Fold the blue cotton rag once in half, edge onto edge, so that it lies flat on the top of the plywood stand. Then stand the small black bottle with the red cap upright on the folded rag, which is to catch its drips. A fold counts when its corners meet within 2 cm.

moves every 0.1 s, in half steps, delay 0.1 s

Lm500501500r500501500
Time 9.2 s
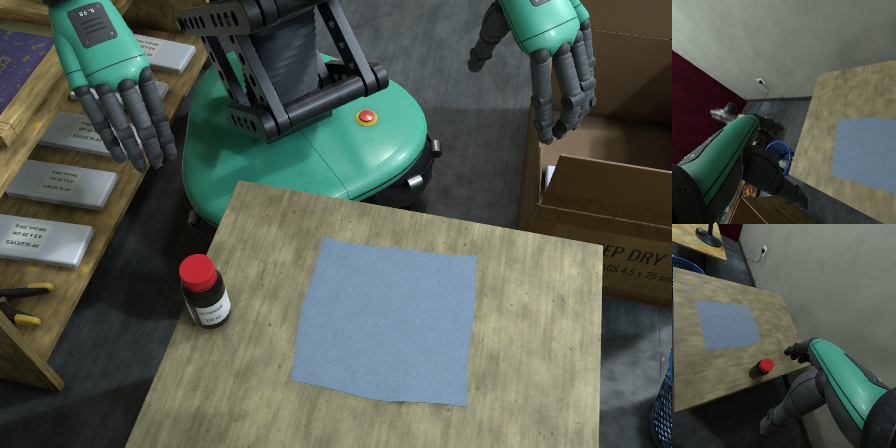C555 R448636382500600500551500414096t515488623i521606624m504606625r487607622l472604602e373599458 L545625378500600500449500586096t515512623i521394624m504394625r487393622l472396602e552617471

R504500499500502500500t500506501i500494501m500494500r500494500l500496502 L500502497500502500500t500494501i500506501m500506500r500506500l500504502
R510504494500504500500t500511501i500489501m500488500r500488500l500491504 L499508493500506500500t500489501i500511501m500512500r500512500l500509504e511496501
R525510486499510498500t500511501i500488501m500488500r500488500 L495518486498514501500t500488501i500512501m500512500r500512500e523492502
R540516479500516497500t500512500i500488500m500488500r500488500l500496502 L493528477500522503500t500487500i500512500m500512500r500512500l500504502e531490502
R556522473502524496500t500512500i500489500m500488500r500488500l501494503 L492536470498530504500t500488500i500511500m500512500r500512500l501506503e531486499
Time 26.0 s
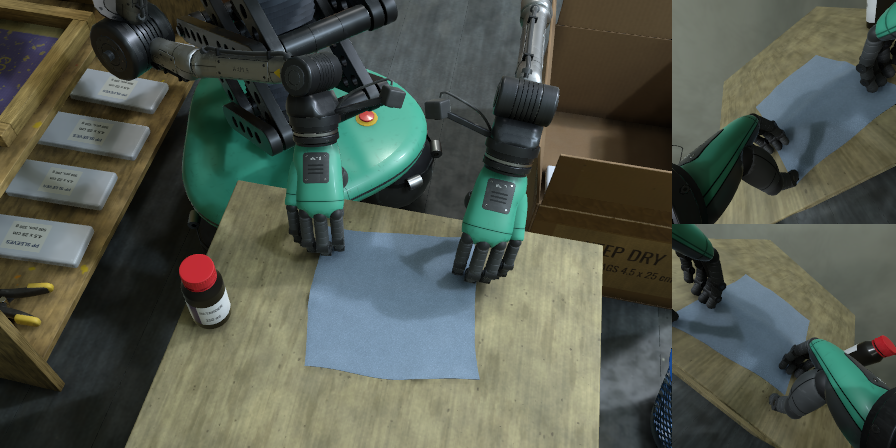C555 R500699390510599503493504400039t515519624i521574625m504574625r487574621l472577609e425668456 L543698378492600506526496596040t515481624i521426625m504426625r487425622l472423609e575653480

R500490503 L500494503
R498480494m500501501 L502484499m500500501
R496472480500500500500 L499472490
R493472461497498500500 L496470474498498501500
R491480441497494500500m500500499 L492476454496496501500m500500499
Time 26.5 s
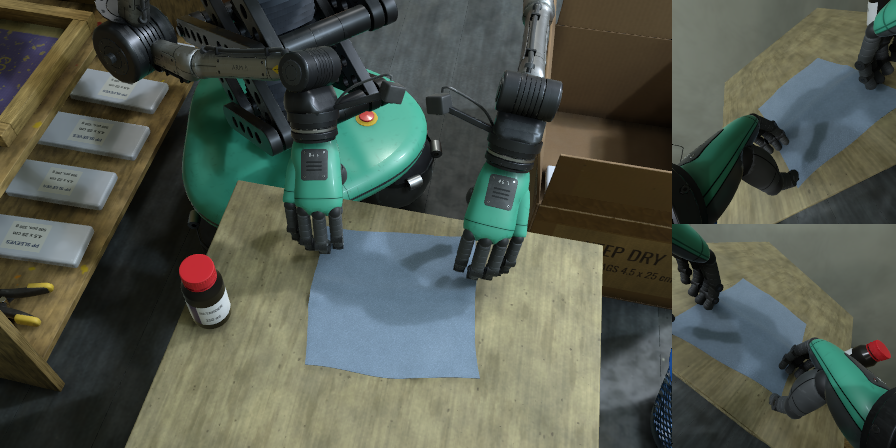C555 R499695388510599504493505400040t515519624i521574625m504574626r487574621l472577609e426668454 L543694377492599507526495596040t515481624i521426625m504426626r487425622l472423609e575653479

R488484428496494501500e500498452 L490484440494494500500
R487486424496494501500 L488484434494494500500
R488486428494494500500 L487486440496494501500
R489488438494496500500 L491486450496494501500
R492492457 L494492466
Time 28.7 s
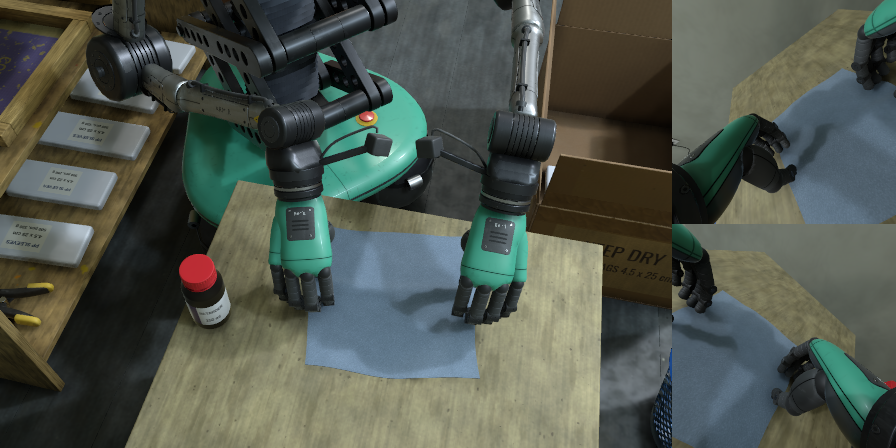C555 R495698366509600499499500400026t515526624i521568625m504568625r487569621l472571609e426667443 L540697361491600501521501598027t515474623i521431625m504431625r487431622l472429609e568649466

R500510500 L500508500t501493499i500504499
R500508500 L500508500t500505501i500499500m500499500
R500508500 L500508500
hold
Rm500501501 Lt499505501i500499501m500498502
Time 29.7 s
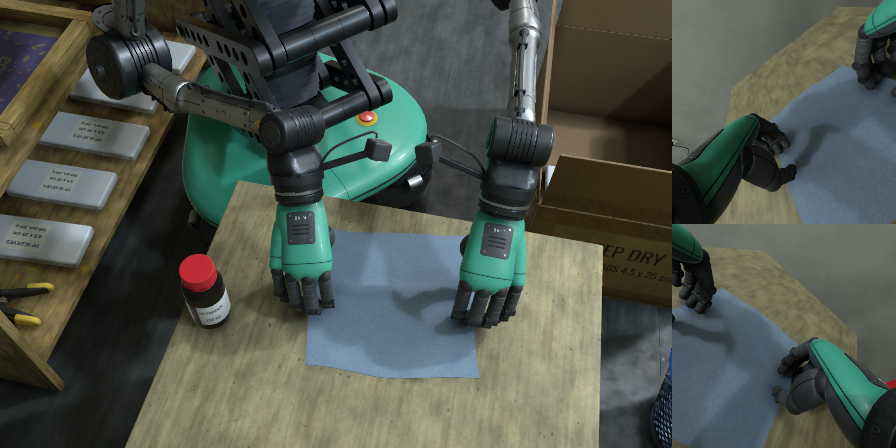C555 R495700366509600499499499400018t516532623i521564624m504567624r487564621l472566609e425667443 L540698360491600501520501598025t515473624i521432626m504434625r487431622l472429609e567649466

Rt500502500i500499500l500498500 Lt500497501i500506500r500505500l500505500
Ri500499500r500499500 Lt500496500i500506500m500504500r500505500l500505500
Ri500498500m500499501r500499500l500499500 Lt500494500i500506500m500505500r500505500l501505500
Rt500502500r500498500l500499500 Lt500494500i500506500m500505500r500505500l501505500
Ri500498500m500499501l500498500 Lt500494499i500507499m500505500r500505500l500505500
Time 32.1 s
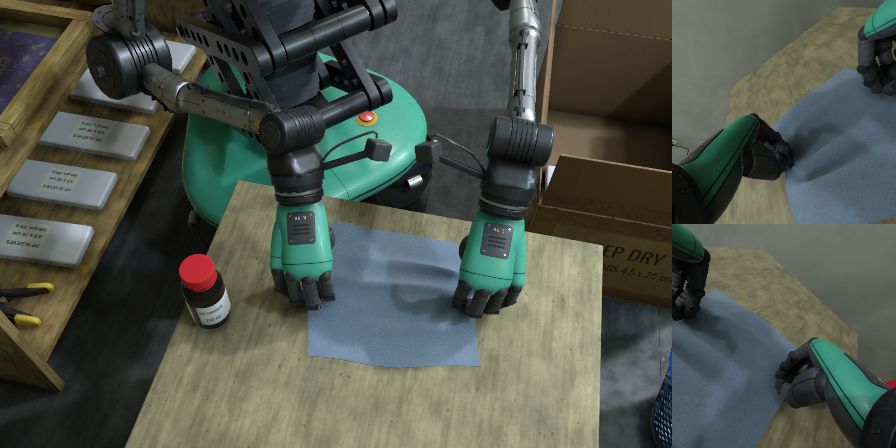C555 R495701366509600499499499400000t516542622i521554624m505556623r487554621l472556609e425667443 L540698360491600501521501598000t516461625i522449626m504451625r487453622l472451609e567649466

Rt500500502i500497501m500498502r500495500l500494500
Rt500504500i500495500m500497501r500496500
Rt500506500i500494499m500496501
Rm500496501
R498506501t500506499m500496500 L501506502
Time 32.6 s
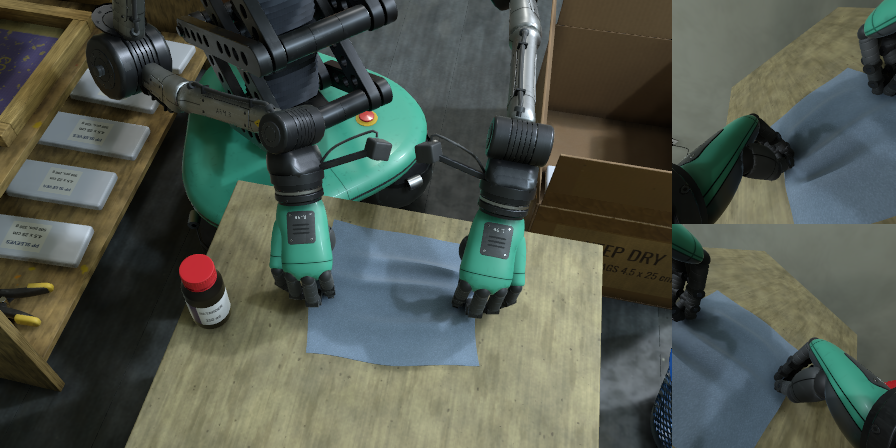C555 R496700366509600499499499400000t515541625i521552626m504552625r487547622l472549610e426667443 L540698360491600501521501598000t516461625i522449626m504451625r487453622l472451609e567649466

R498500501i499497499m500499500 L501498502
R498492501t501510497i499493497m500498499 L501490502
R499480498t501514496i499491497m500497499 L502478499
R499468498 L500468497
R500466500t501513496 L499466498
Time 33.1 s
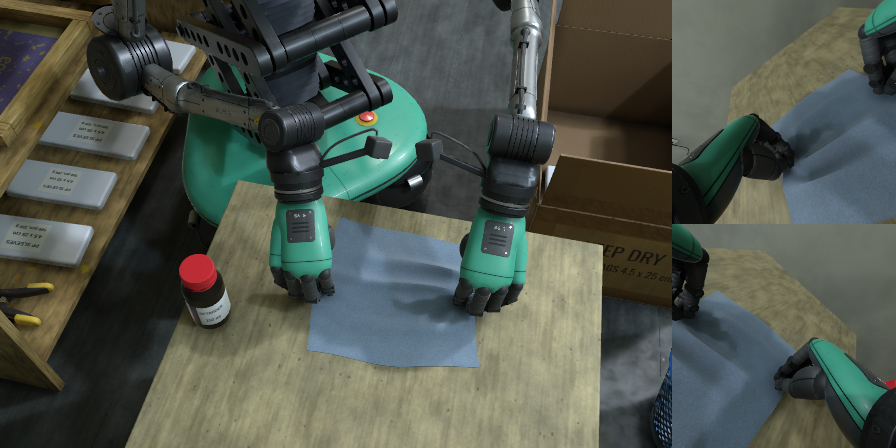C555 R495699366509600499499500400000t515542625i521551626m504549625r487547622l472549609e426668443 L540697361491600501521501598000t515460625i522449626m504450625r487453622l472451609e567649466

R500472500e499496487 L500472500
R500484500 L500484500
R500494500t501500499i499499499m500501500r500504500l501504500
hold
hold
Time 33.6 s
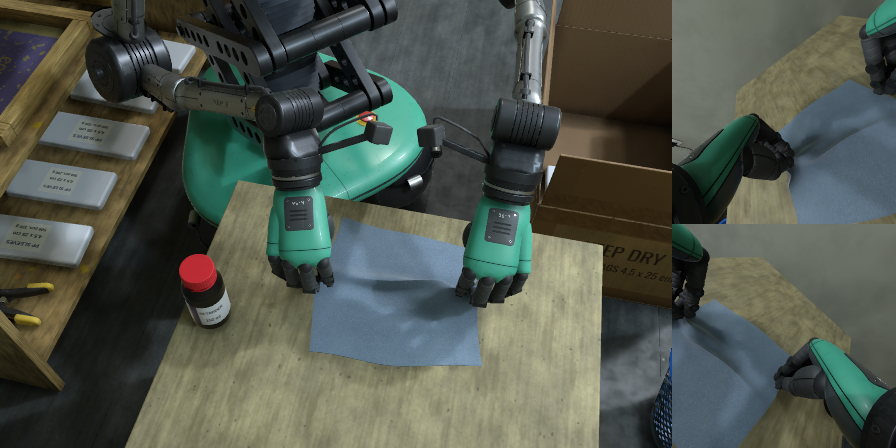C555 R495693366509600499499499400000t514543625i522551626m504550625r487548621l472549609e426667441 L540691360491600501521501598000t515460625i522449626m504450625r487453622l472451609e568647465

Rt501504498i500497499
Rt501505498i500496499m500499499 L500498500
R500498500
Rt501505499
R498498501
hold
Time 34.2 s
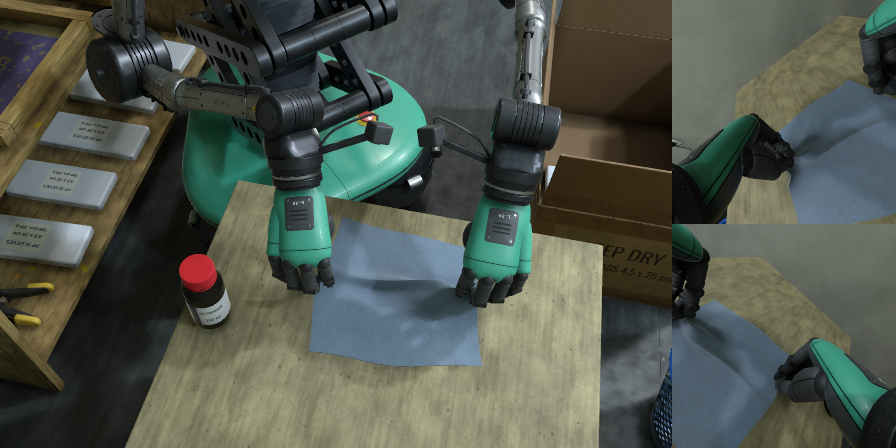C555 R495693366509600499499499400000t515542624i522552626m504550625r487551622l473553609e426667441 L540691360491600501521501598000t515460625i522449626m504450625r487453622l472451609e568647465

Rt501504499
Ri499497499
hold
R500500500
hold
Ri500497499
Rt500503498
hold
Rt501504499
Rt501505499i500497499
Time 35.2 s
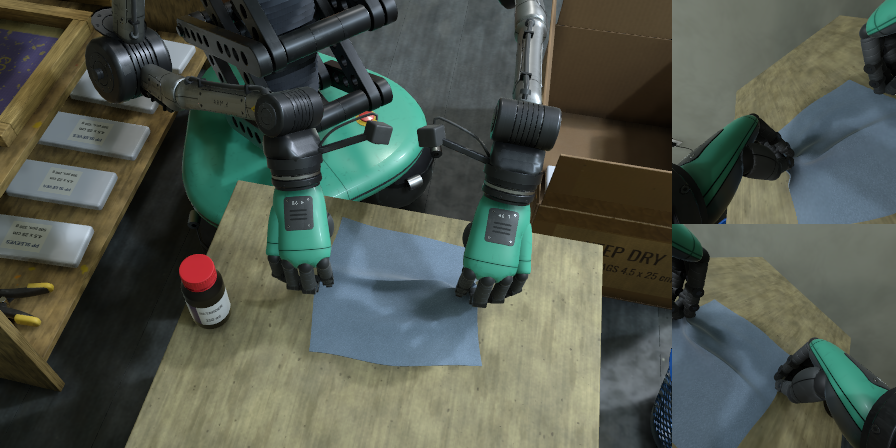C555 R495693366509600499499499400000t514542624i521552626m504550625r487551622l473553609e426667441 L540691360491600501521501598000t515460625i522449626m504450625r487453622l472451609e568647465

hold
hold
Rt501504499
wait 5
Rt500503498
hold
Rt500504498
Rt501505499
Rt501504499r500501500l499501500
R501500504498502501500t501498500i500504500m500506501r500506501l499506500
R501500507498504501500t500488500i500511501m500512501r500510500l498512500
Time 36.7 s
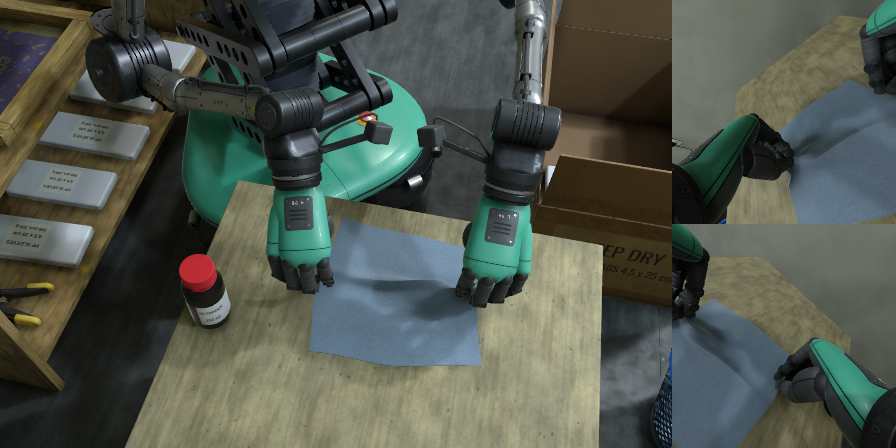C555 R495693366509600499499499400000t514542624i522552626m504550625r487551622l472553609e426667441 L540691360491600501521501598000t515460625i522449626m504450625r487453622l472451609e568647465

R502502511500506500500t500483500i501516500m500516501r500513500l500513500
R503502513499506498500i500512499m500511500r501508499
R505504514497506500500i499507499m500507500r500508500l501507500
R505506514498506501500r500505500
R503510513498506501500
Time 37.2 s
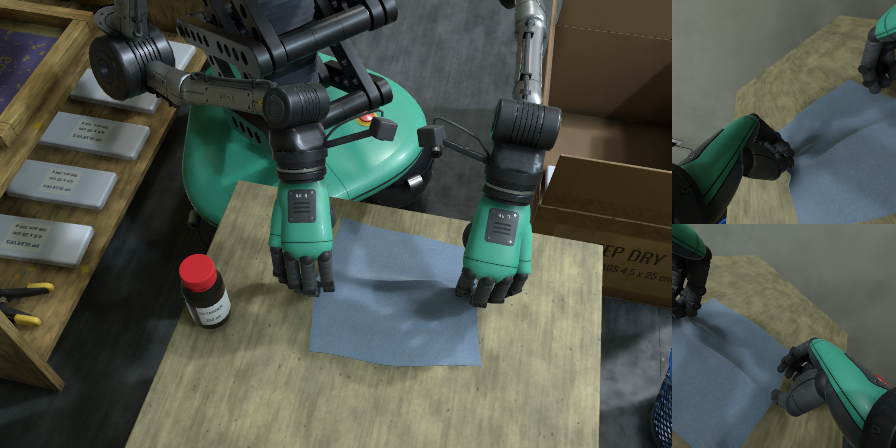C555 R496694369509600497494498400027t515525624i521568625m504567625r488567621l472569610e427668443 L540691360491600501521501598000t515460625i522449626m504450625r487453622l472451609e568647465

R502512511
R502514509500504500500
R501512504
R501514502
R500514500
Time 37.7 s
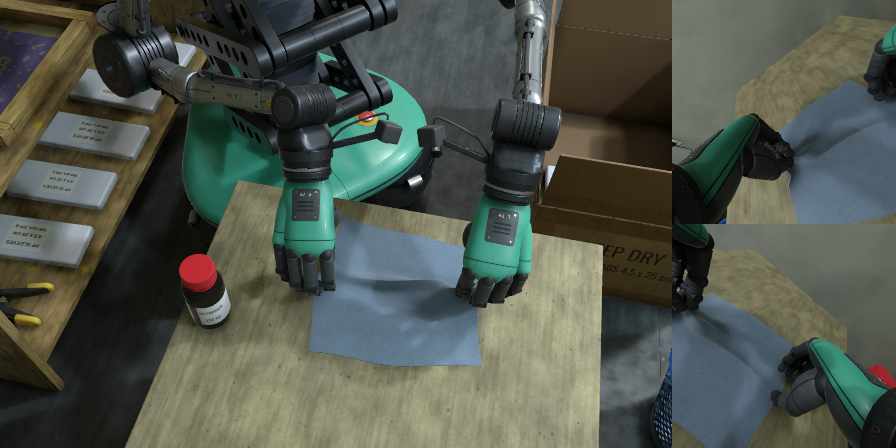C555 R496697371508600497491498400028t515525624i521568625m504568626r488569622l472570610e427668446 L540691360491600501521501598000t515460625i522449626m504450625r487453622l472451609e568647465

R500512500
R500510500
R500510500
R500510500
R500510500
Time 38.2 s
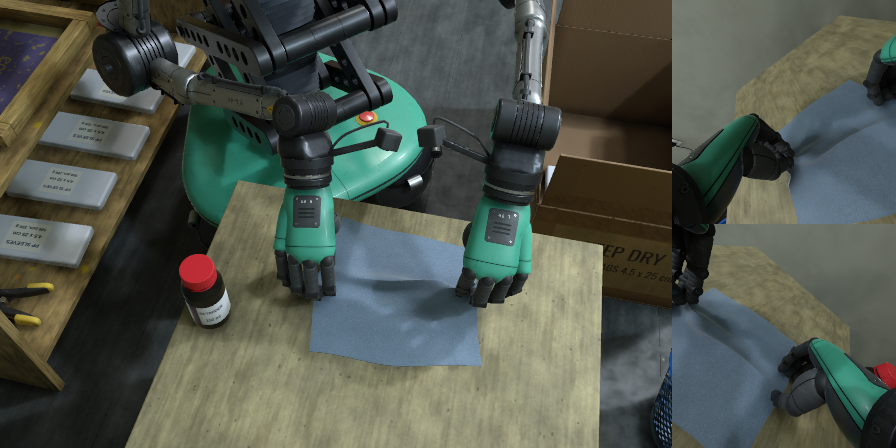C555 R497700371508600497491498400028t515525624i521568625m504568626r488569622l472570610e427668446 L540691360491600501521501598000t515460625i522449626m504450625r487453622l472451609e568647465

R498510501
hold
Rt501501500m501501500
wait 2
Ri500499500r500499500l500499500
Rt500504501i500495500m500496501r500495500l500495500
hold
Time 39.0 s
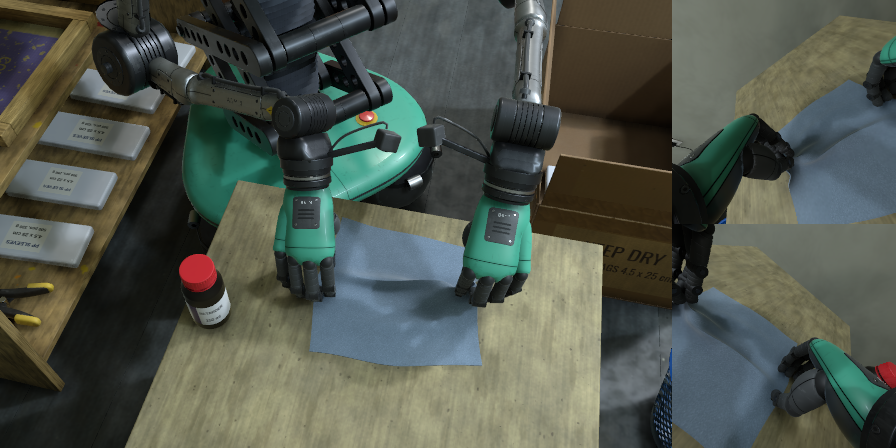C555 R496700371509600497491497400028t515525624i521568625m505568625r488568622l472570610e427668447 L540691360491600501521501598000t515460625i522449626m504450625r487453622l472451609e568647465

Rt500505500i500495500m499496500r500495500l500494500 L500500500
Rt500507500i500495500m499495500r500495500l500494500
Ri500495500m500495500r500495500l500494500
Rt500501499i500495500m500495500r500495500l501494500
Rt500500499i500495500m500495500r500495500l501494500
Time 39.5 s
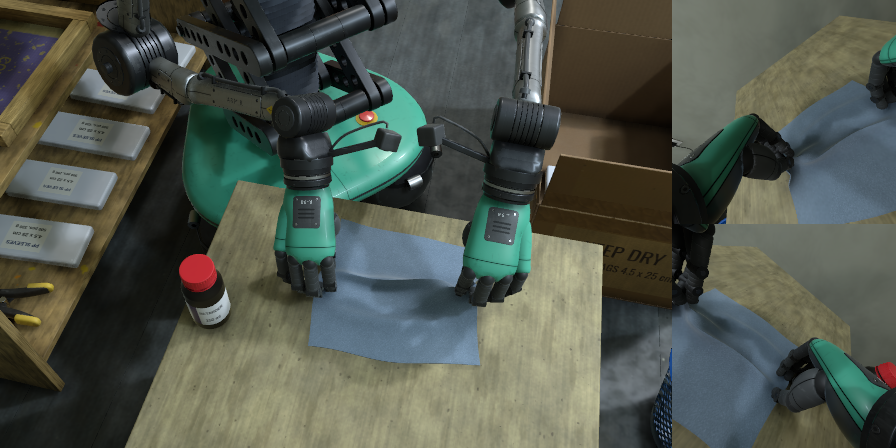C555 R497700371509600497491498400016t515529625i521560625m504561625r488560622l472561610e427668447 L540691360491600501521501598000t515460625i522449626m504450625r487453622l472451609e568647465

Ri500495500m500495500r500495500l500494500
Ri500494500m500496500r500495500l500494500
Ri500494500m500496501r500495500l500494499
Ri500494499m500496501r500495500
Ri500495498m500496500r500495500
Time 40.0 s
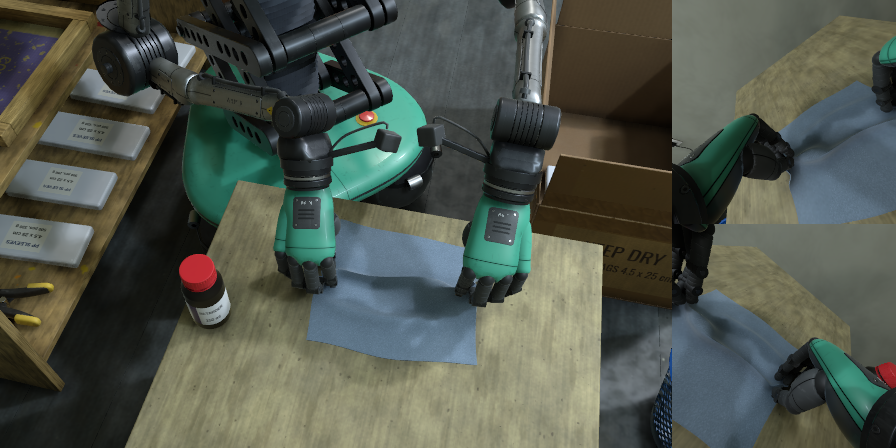C555 R497700371509600497491497400008t515529624i521552626m504553625r487552622l472551609e427668447 L540691360491600501521501598000t515460625i522449626m504450625r487453622l472451609e568647465

Rm500496501l500499500
Rt500504499m500501500
Rt500509499i500499500m500501500
Rt501511498i500497500m500501500
hold
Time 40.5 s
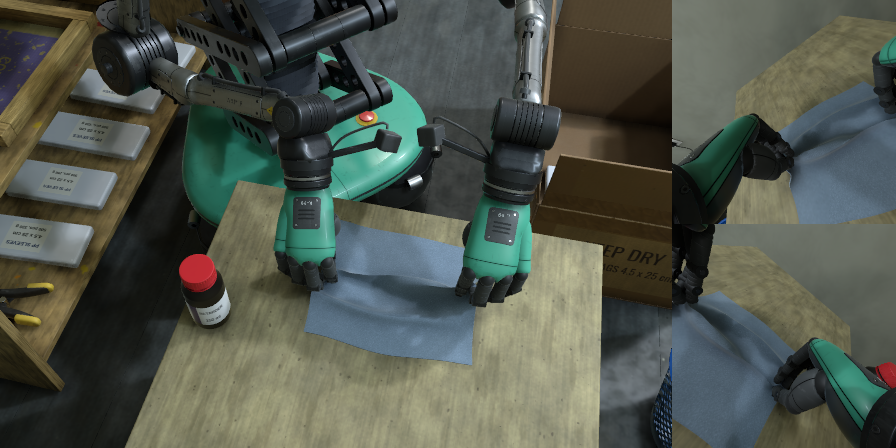C555 R497700371509600497491497400001t515531624i521547624m504549624r487547622l472549609e427668447 L540691360491600501521501598000t515460625i522449626m504450625r487453622l472451609e568647465

Rt500508498i499495498m500499500
Rt500509498i499495498m500498500
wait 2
Ri499494498m500498500
R498504501t501510498
R498498501
R499492498
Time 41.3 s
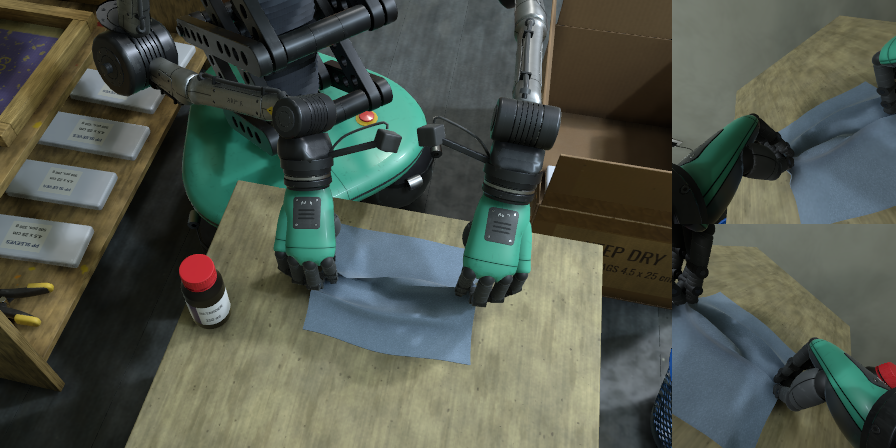C555 R497700371509600497491497400000t515534624i521548625m504547624r487547622l472549609e427668447 L540691360491600501521501598000t515460625i522449626m504450625r487453622l472451609e568647465

R499486496500498500500t501509497
R498480491500496500500m500498499
R499476487500494500500t501509497
R498476483500492500500
R499476480500490500500
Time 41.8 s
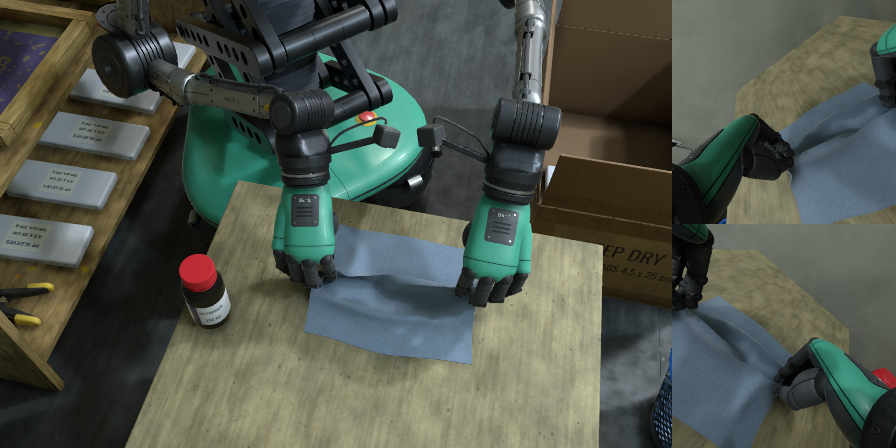C555 R496697369508600497493498400000t515535624i521548625m504547625r487547622l472549609e427668445 L540691360491600501521501598000t515460625i522449626m504450625r487453622l472451609e568647465

R497482481500492500500
R498486486
R498494494500498500500
hold
hold
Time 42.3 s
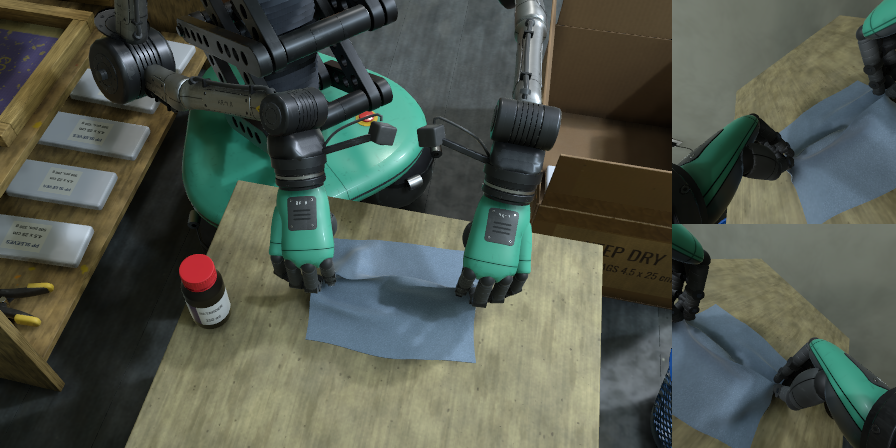C555 R496693365508600498499498400000t515535624i521548625m504547625r487547622l472549609e427667441 L540691360491600501521501598000t515460625i522449626m504450625r487453622l472451609e568647465

hold
R498480486493500501500 L498480489494500500500
R496460471487500501500 L496460474487500501500
R495438464479500503500e495492473 L495438464479500503500
R495432464474500504500e492492473 L495432464474500504500
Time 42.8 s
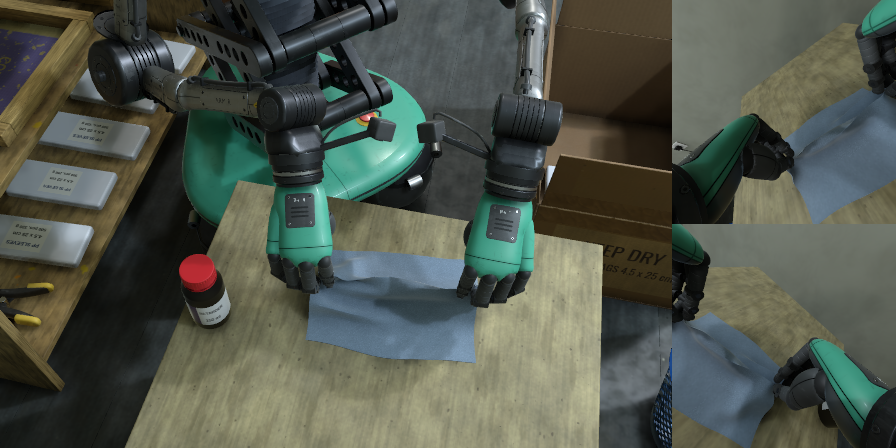C555 R495688362508599492499492400000t515535624i521548625m504547625r487547622l472549609e427667440 L539686357491599496521506598000t515460625i522449626m504450625r487453622l472451609e568647465

R496428461470500502500e492492473 L496428461470500502500
R494434457470500502500 L494434460470500502500
R494444460469500504500 L494444460469500504500
R495456467470500505500 L497456466470500505500
R497480484474502504500 L498480483474500504500
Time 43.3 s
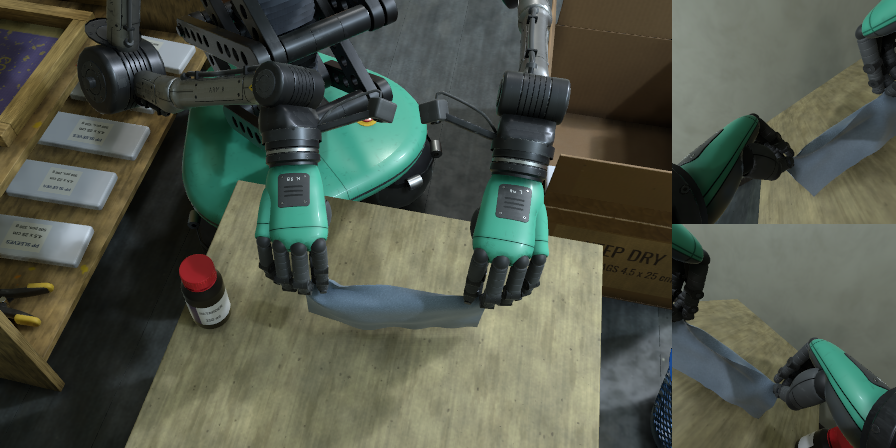C555 R494672351505594467500467406000t515535624i521548625m504547625r487547622l472549609e425665433 L538670346488595471520531593000t515460625i522449626m504450625r487453622l472451609e568646463

R500500500479502503500 L498500501479500503500
R502526517487500501500 L501524520487500501500
R504538529 L504538531
R506546543 L504548544
R506546553 L506546556
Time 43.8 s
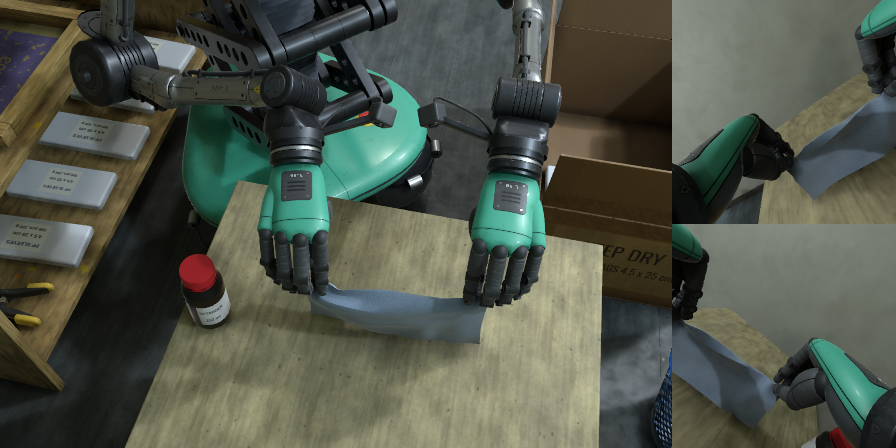C555 R495674352504590456501456410000t515535624i521548625m504547625r487547622l472549609e422665437 L538672347487590459520542588000t515460625i522449626m504450625r487453622l472451609e569651470

R507540566 L507540566
R508534570e486500544 L508534570
R509536572500502500500e486498542 L509536572
R508544567 L508542570
R507550563 L507548566
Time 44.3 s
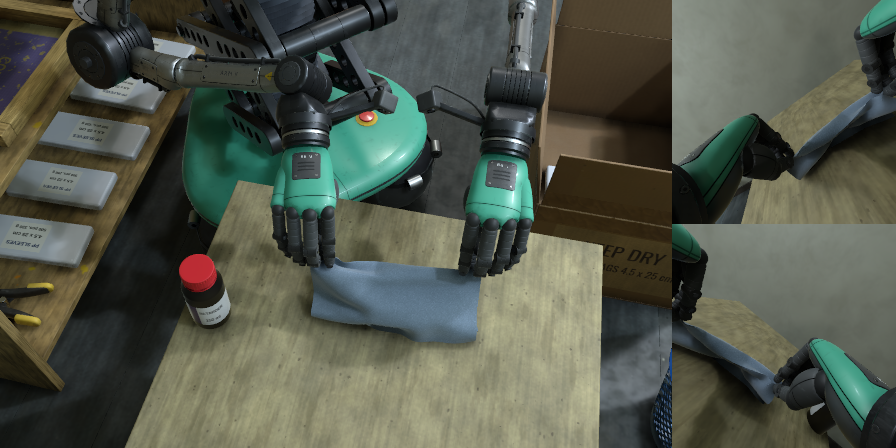C555 R497685370504590456500456410000t515535624i521548625m504547625r487547622l472549609e418666448 L540683365487590459519543588000t515460625i522450626m504450625r487453622l472451609e572658486

R506552559 L506552559
R505548551 L506548550
R504542544 L504542544
R504532531 L503530534
R504520523 L503520524
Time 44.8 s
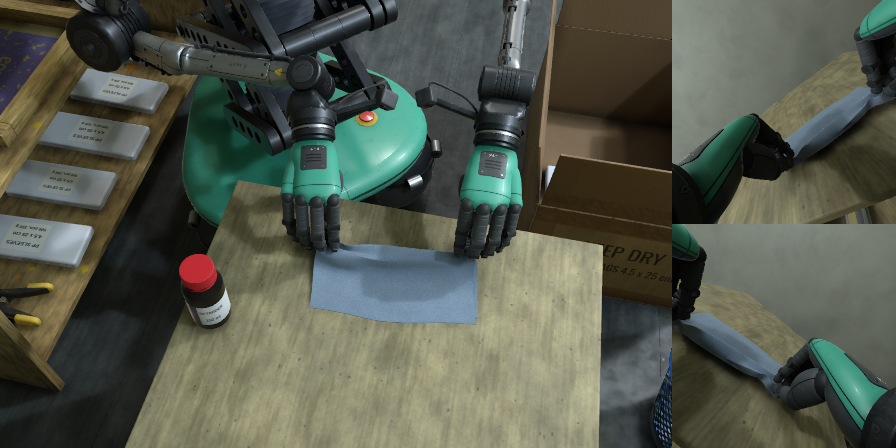C555 R498696383504590456500456410000t515535624i521548625m504547625r487547622l472549609e416665457 L542695378487590459519543588000t515460625i522450626m504450625r487453622l472451609e574661500

R502510511 L501510513
hold
L500500500
hold
R500500500498500501500
hold
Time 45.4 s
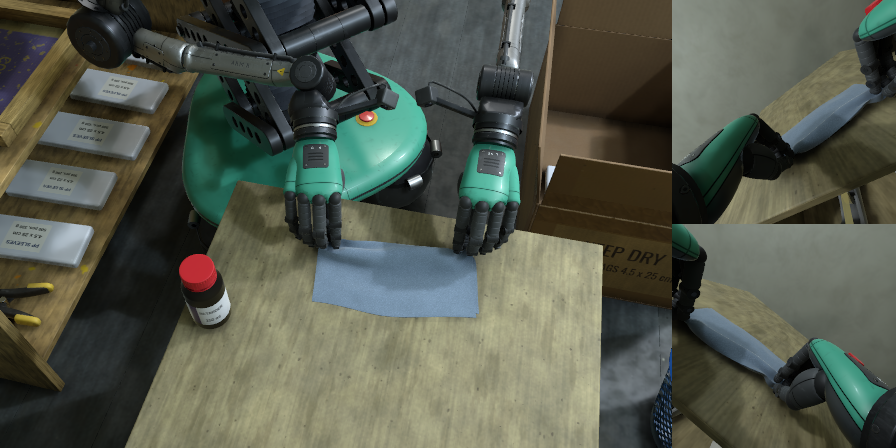C555 R498698385504590456500456410000t515535624i521548625m504547625r487547622l472549609e416665459 L542697380487590459519543588000t515458624i521451625m504450625r487453622l472451609e574661503

hold
hold
R498498501t501505498i500497499m500502500r499504501l499504501 L500498500t501494498i499502499m500499500r500496501l499497501
R498496501t500490501i501516503m500515502r498519503l496517504 L500496500t500512502i501485503m500488502r498481503l496483503
Rt500474501i501536502m500533502r498536502l498536501 Lt500529502i502466502m500470502r499465502l498464501
R501494502t500468501i500539500m501535501r500537499l503531499 L500494503t501534501i501466500m500467500r499462499l501463498
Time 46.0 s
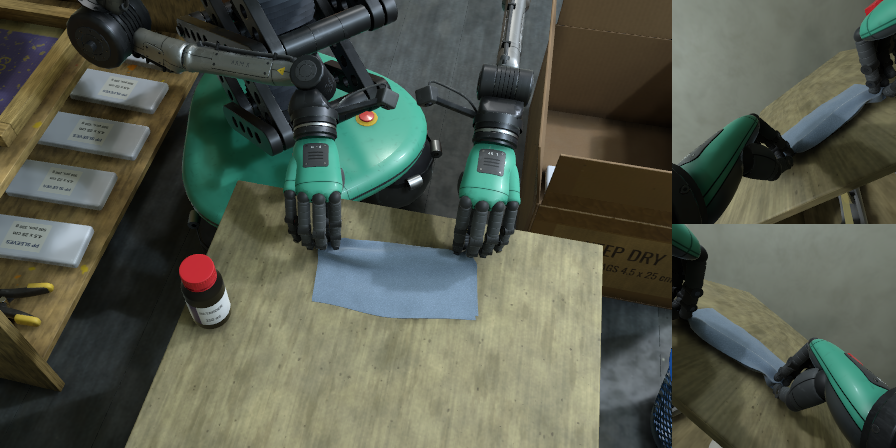C555 R498698385504589455500455410010t515530624i521556627m503556626r486560624l469561612e416665459 L542696380487590460519542588007t515464625i522442627m504442627r486440624l469440612e574661503

R501496502t500473499i499527497m501522499r502523497l503523496 L500494503t500528498i498479498m501478498r502476497
R500500503t500476498m500514498r502511497l502512496 L500498503t500523497i498487497m500486498r502489497l503490497
R500502503t499478498m500508499 L501500502t500518497i499493499m500493499
R501498504t499479498 L501498502t500516498
R500488506t499481498 L503488503t499512498
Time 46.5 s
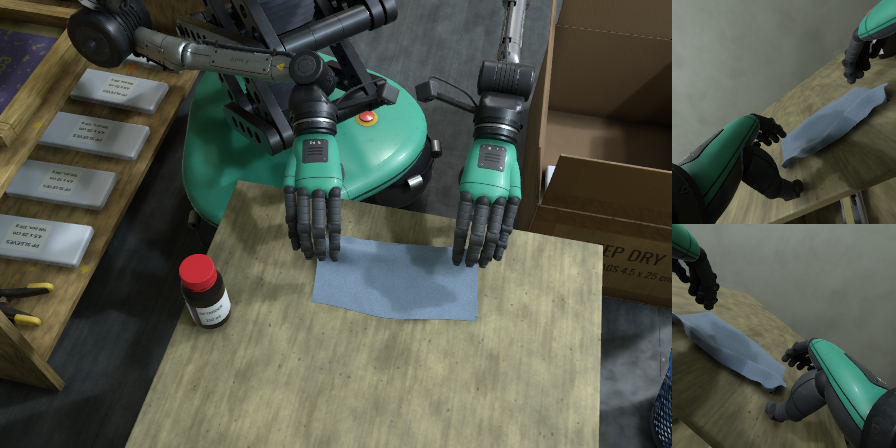C555 R498696385504589455500455411068t516507624i521591626m504590625r487592621l472592608e416665459 L542694381487590459519543588072t516497624i521409626m504409625r488409621l472408608e574661503

R497474508t499484497e495498497 L507474505
R491450505503502500500 L517448507t499502500
R486428499507504499500t500506501 L531430508503500497500t500494502
R473422484516508500500t500511503 L551426506510500496500t500492502
R461426470523512499500t500511502 L569434503516500494500
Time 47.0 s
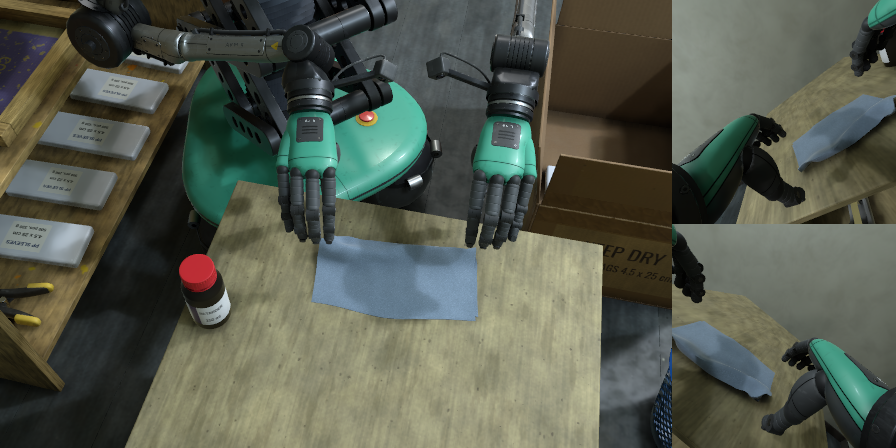C555 R496685386503591459498459409082t515494623i521591626m504591625r487592621l472593607e416665459 L546684382488591461520541589079t515503624i521409626m504409625r488408621l472407608e578659504

R453428461527514498500e535514470 L582440503519498494500
R450430458530514498500 L586442504520498493500
R446434454528514499500 L586442504522498492500t500499500
R444444451528514499500 L583446504520500493500
R433464447524512500500 L565458502516500494500
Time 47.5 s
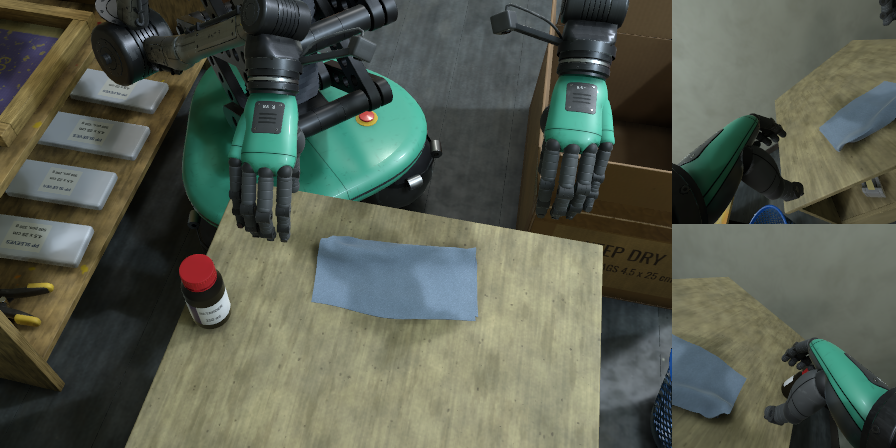C555 R484668375501598481486481403074t515502624i521591626m504591625r487592621l472593607e425668452 L567669384494597477521524595074t515498624i521409626m504409625r488408621l472407608e591648499

R422484444520510499500 L544472502510500496500
R412500439517510498500 L523486502506500498500
R415504439516510500500e490494464
R431504448511508501500
R451502465507504502500
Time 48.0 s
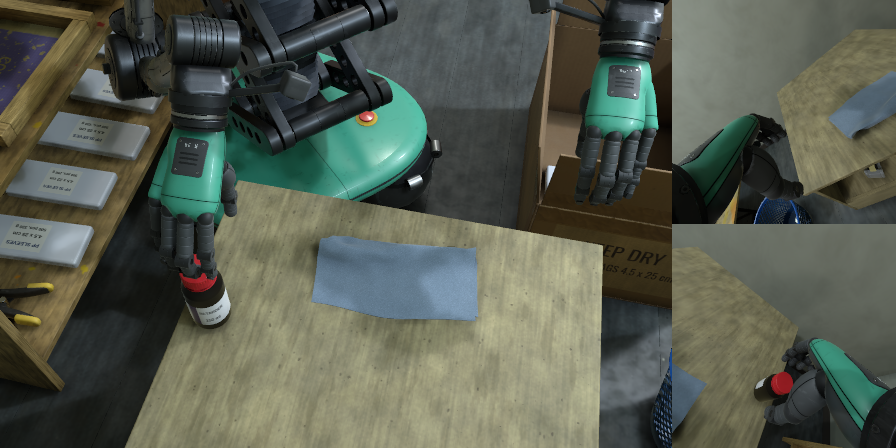C555 R464666361500600498477498403074t515502624i521591626m504591625r487592621l472593607e430668442 L575664385496598483521517596074t515498624i521409626m504409625r488408621l472407608e595642496

R474500483503502500500
hold
hold
hold
L470504502503498500500
L439512503506498500500
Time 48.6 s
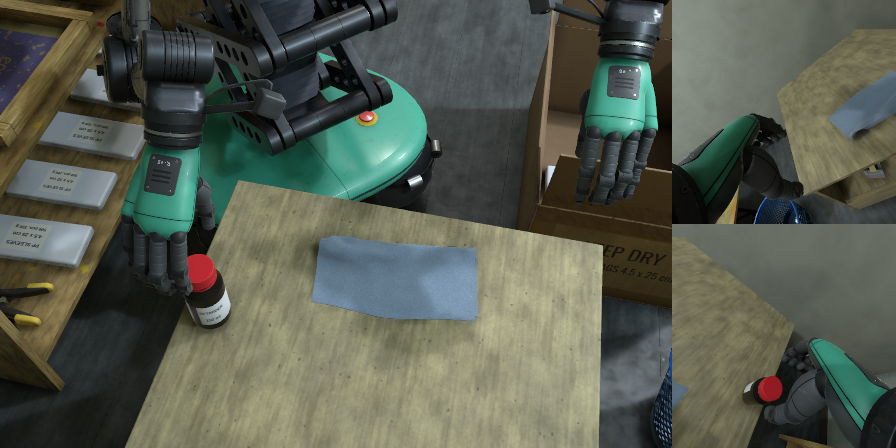C555 R459666358500600500476500403074t515502624i521591626m504591625r487592621l472593607e429667439 L575664385496598483521517596074t515498624i521409626m504409625r488408621l472407608e595642496

L409518505507498502500
L399520506510498502500
L389522507510498502500
L386522506510498502500
L387524508510498502500e461520465
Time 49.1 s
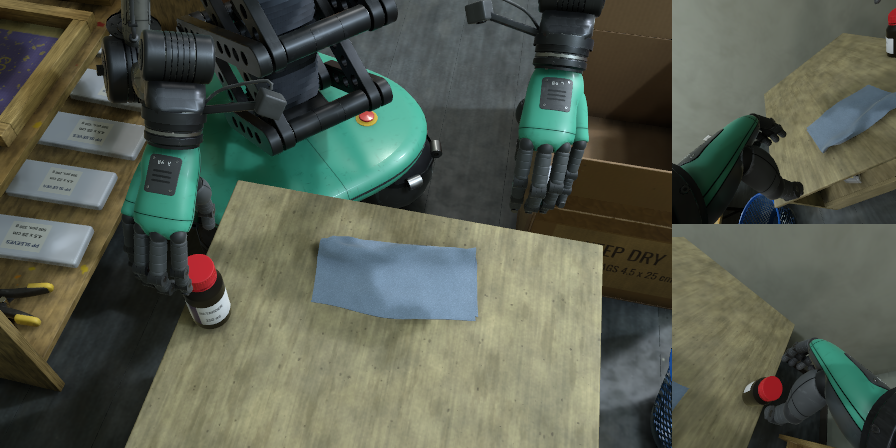C555 R459666358500600500476500403074t515502624i521591626m504591625r487592621l472593607e429667439 L554669386495599489519511597074t515498624i521409626m504409625r488408621l472407608e589647491

L389522507510498502500
L389522507510498502500
L387524508510498502500
L390528508508498503500
L393534508508498503500
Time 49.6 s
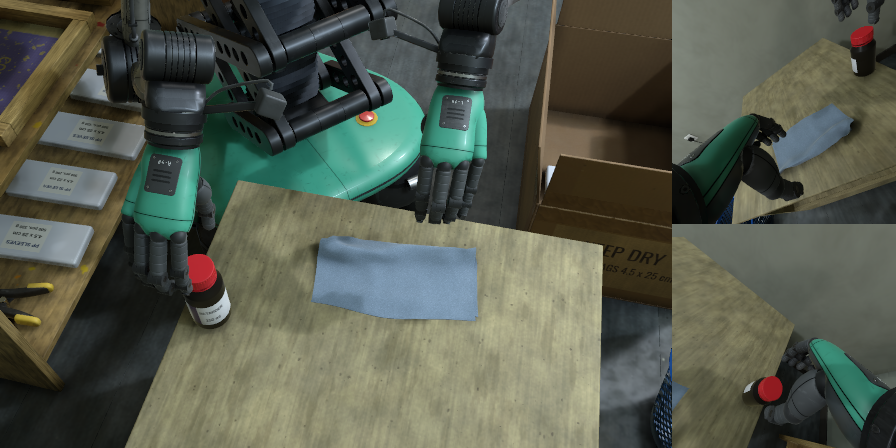C555 R459666358500600500476500403074t515502624i521591626m504591625r487592621l472593607e429667439 L526675388494600498517503598074t515498624i521409626m504409625r488408621l472407608e577653482

L399544509507500502500
L406552511506500500500
L427556511
L450556512501500502500
L476548513
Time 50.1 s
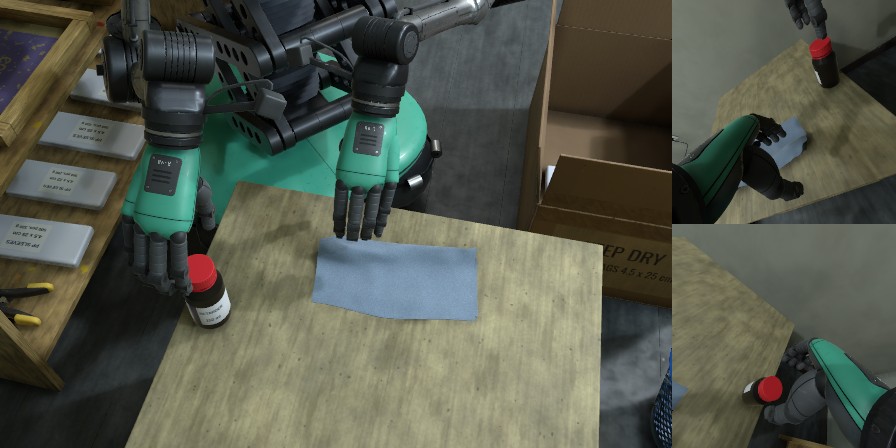C555 R459666358500600500476500403074t515502624i521591626m504591625r487592621l472593607e429667439 L504684390492600504516498599074t515498624i521409626m504409625r488408621l472407608e562658477

L492538512
L502530511e508504512
L504526510
L502522509
L501518507
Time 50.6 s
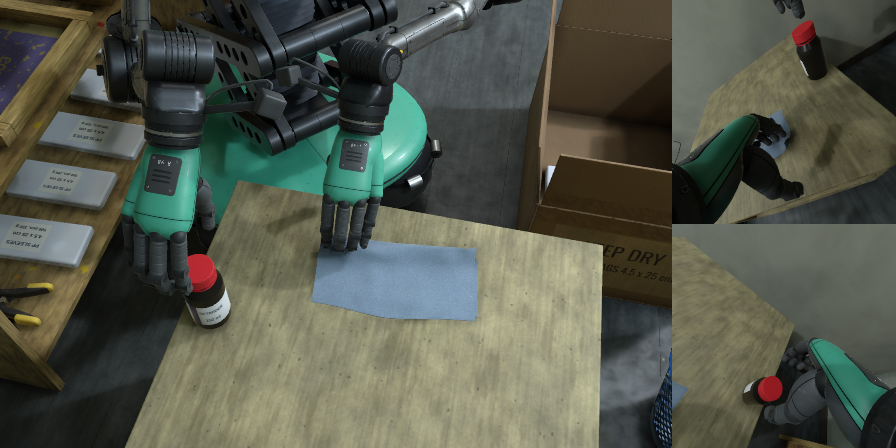C555 R459666358500600500476500403074t515502624i521591626m504591625r487592621l472593607e429667439 L499695393492600504516498599074t515498624i521409626m504409625r488408621l472407608e562660480

L500510506
hold
hold
hold
L500488500
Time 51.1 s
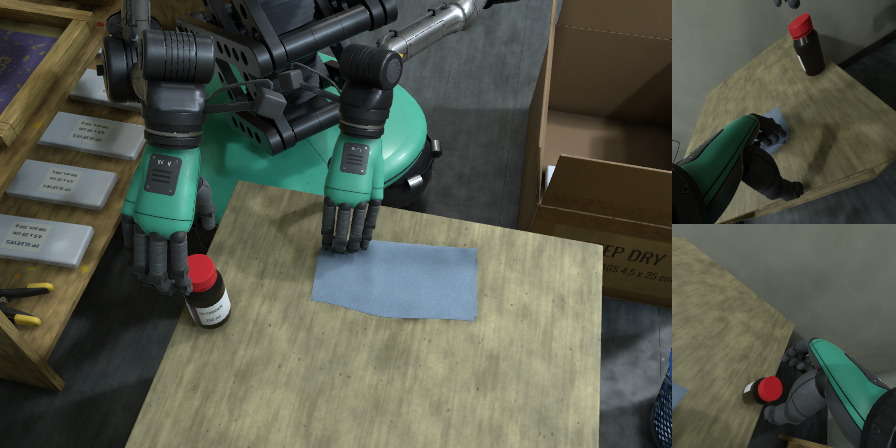C555 R459666358500600500476500403074t515502624i521591626m504591625r487592621l472593607e429667439 L499698394492600503516498599074t515498624i521408626m504408625r488408621l472407608e562661482

L503474500
L516452497
R500500500 L531438496
R498510501 L554426495
R500522503 L575426495499498498500
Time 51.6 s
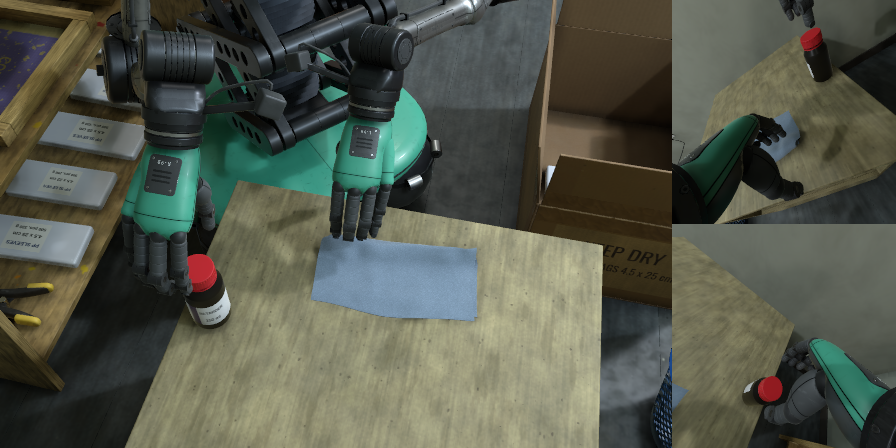C555 R459666358500600500476500403074t515502624i521591626m504591625r487592621l472593607e429667439 L502690393492600503516498599074t515498624i521408626m504409625r488408621l472407608e564659480

R498538504 L597440498495496497500
R498548504 L609458503492496497500
R500554503 L614470506489494496500e569478549
R501552502 L616470508488494495500
R500550500 L616470508488494495500
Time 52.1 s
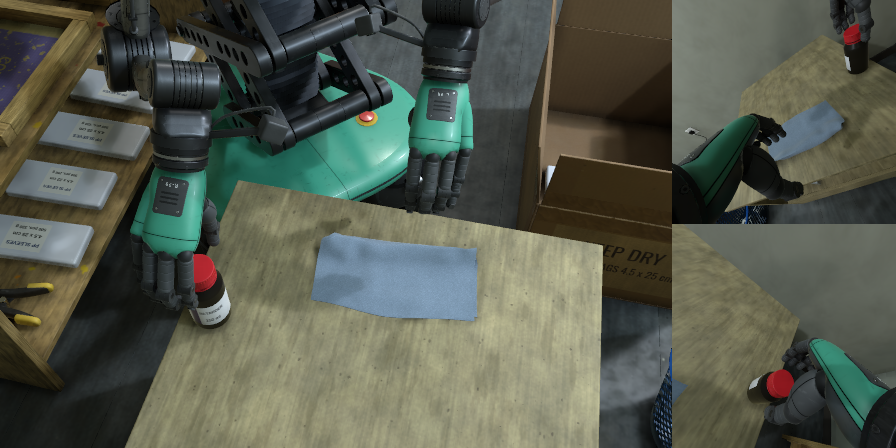C555 R459677358500600500476500403074t515502624i521591626m504591625r487592621l472593607e427668446 L529676394494600496512504599074t515498624i521408626m504409625r488408621l472407608e578655487

R500546500 L616472508489496496500
R500534500 L617472507489496496500
R500522500498502501500 L614472506489494496500
L599476507489494496500
L578482507490496498500
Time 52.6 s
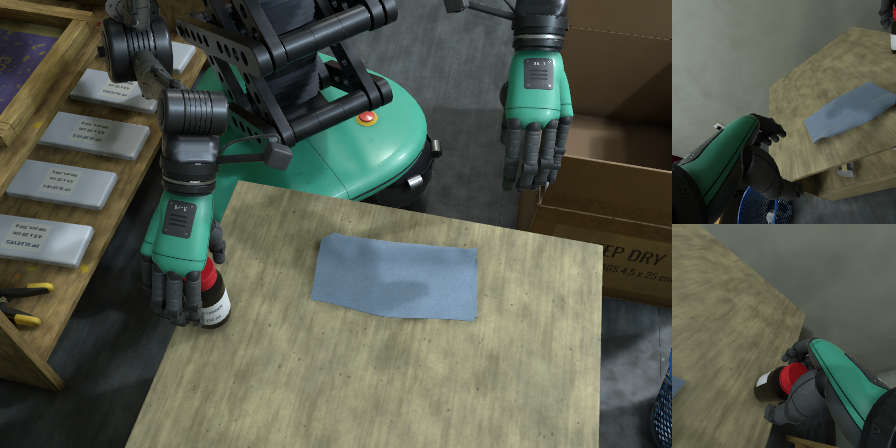C555 R459686359500600500475500403074t515502624i521591626m504591625r487592621l472593607e427668451 L558669395498599486508514599074t515498624i521408626m504409625r488408621l472407608e591647501

L545490503
R500500500 L518496503
hold
hold
hold
Rt500506500i500497500m500495500r500494500l501489502
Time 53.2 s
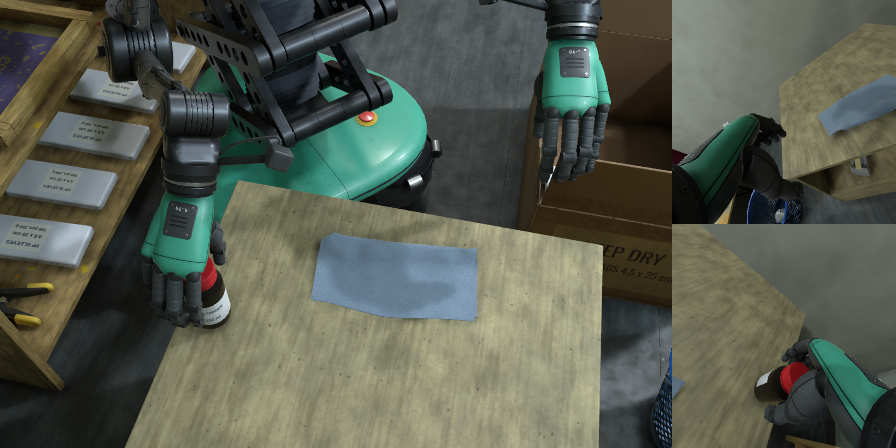C555 R459686358500600500475500403074t515502624i521591626m504591625r487592621l472593607e427668451 L566667396498598483507517598074t515498624i521408626m504409625r488408621l472407608e595644506

hold
Rt500506500i500496500m500495500r500494500
Rt500505500i500496500m500495500r500495500l500495500
Rt500505500i500496500m500495500r500495500l500496500
Rt500505500i500496500m500495500r500495500l500496500
